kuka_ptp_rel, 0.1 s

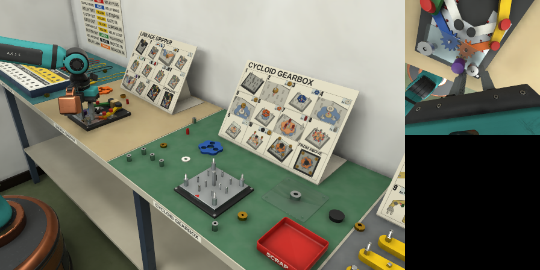R joints 44 -12 119 0 74 114, 391 -319 897, 0 0 -100, 38 -93 0, 31. Base. Camera -473 -1258 1498, 77 39 -50, 44 -90 0

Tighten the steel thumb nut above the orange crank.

PTP_REL {A1 0.01, A2 0.15, A3 -0.21, A4 0.01, A5 0.10, A6 -11.56}
GRIP(38.1)
